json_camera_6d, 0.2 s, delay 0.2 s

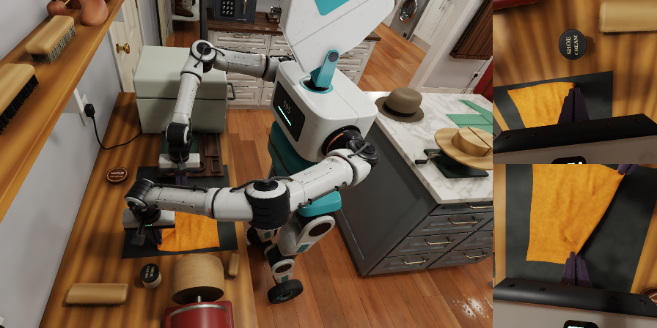R -235 103 997, -10 76 65, -98 2 -17, 3. L -274 234 838, -12 62 77, -98 3 -17, 2. Base. Camera 830, 11 -70 -71
{"right": {"position": [-0.235, 0.103, 0.997], "rotation": [0.144, 0.655, -0.742, -0.985, 0.019, -0.174], "gripper": 0.003}, "left": {"position": [-0.274, 0.234, 0.838], "rotation": [0.134, 0.781, -0.610, -0.984, 0.033, -0.174], "gripper": 0.002}, "base": [0.000, 0.000, 0.000]}

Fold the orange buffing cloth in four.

{"right": {"position": [-0.237, 0.104, 0.997], "rotation": [0.145, 0.655, -0.742, -0.985, 0.020, -0.174], "gripper": 0.018}, "left": {"position": [-0.300, 0.245, 0.846], "rotation": [0.133, 0.781, -0.610, -0.983, 0.025, -0.182], "gripper": 0.010}, "base": [0.000, 0.000, 0.000]}
